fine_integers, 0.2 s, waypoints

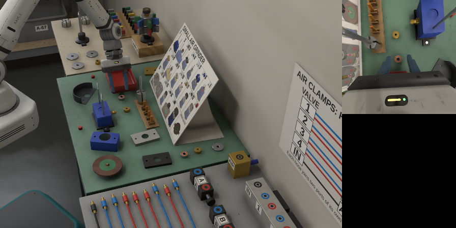R 478 -203 56, -20 -37 -91, -87 49 -1, 44. Base. Camera -528 -1378 1128, 59 52 -62, 67 -74 1
47814,-20276,5647,13853,-23797,3124,4443,0,0,0

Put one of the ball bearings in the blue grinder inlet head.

47965,-20331,4973,13849,-23807,3122,4345,64,0,0
